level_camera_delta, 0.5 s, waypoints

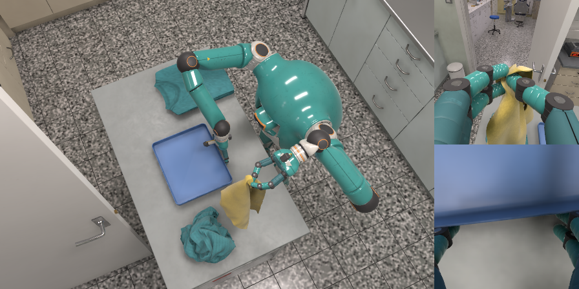R 6 1774 751, 0 100 0, -34 0 94, 110, tips 0 -64 145, 12 63 147, -12 63 147. L 107 1213 404, -84 26 -48, -50 0 87, 0, tips 0 8 146, 12 -6 148, -12 -6 147. Base. Camera 1794, -1 92 40, 100 1 0

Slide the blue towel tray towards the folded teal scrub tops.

R500492500500510500491t500505500i500495500m500495500 L500500500500500500501t500481490i500515493m500513494
